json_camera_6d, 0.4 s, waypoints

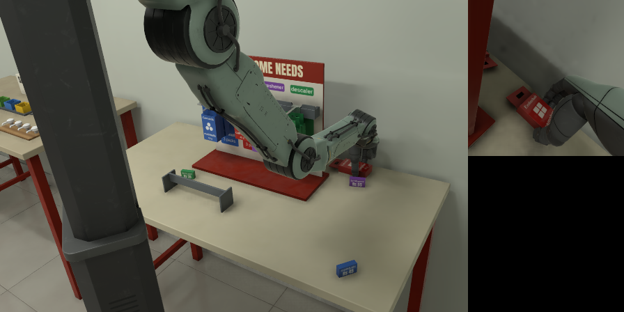R 414 34 1427, 9 83 55, 45 -53 72, 54, tips 20 17 149, 30 92 150, 8 88 150, -13 49 71. Base. Camera 1522, -9 -88 -47
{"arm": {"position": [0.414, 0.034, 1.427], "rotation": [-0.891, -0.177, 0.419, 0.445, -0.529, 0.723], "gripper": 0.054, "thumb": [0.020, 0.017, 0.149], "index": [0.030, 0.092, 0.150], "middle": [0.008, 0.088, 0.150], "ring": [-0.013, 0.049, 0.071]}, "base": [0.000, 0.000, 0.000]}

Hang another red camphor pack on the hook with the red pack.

{"arm": {"position": [0.413, 0.026, 1.417], "rotation": [-0.891, -0.177, 0.419, 0.445, -0.531, 0.721], "gripper": 0.039, "thumb": [0.021, 0.034, 0.147], "index": [0.030, 0.084, 0.149], "middle": [0.007, 0.080, 0.148], "ring": [-0.013, 0.050, 0.068]}, "base": [0.000, 0.000, 0.000]}
